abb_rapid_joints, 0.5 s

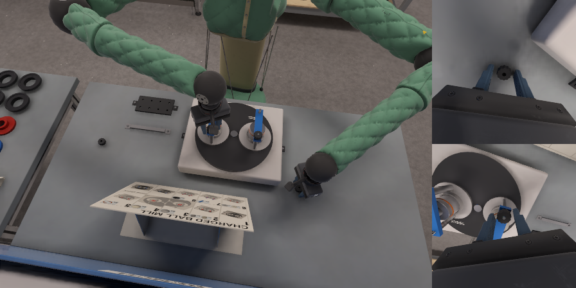R joints 97 23 -94 102 -84 88 -138, 728 64 182, 0 0 -100, 60 -80 0, 39. L joints 90 60 -103 98 88 -77 -23, 787 421 14, 0 0 -100, -88 -47 0, 44. Torso joints 604. Base. Camera 1129 196 903, -43 -12 -89, -28 96 0
T_ROB_R: MoveAbsJ [96.9,23.1,-93.6,101.6,-84.3,87.7,-138.3], vmax, fine, tool0;
T_ROB_R: g_MoveTo 38.7;
T_ROB_L: MoveAbsJ [90.2,59.8,-103.3,98.2,87.5,-76.5,-23.1], vmax, fine, tool0;
T_ROB_L: g_MoveTo 43.7;
Set_torso [603.8];
Set_base [0.0,0.0,0.0];

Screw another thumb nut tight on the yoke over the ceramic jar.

T_ROB_R: MoveAbsJ [97.0,23.3,-93.6,101.8,-84.4,87.3,-131.8], vmax, fine, tool0;
T_ROB_R: g_MoveTo 0.0;
